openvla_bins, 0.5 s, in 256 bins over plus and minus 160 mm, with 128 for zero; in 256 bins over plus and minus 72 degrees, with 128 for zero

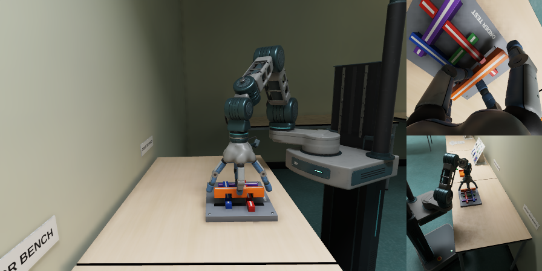R 118 173 798, 3 98 20, -3 20 -98, 14, tips 0 -17 157, 97 0 156, 0 17 157, -97 0 156. Base. Camera 409, -3 -98 -20

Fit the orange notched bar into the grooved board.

128 132 128 129 128 127 1 128 128 128 128 128 128 128 128 128 128 128 128 128 128 128
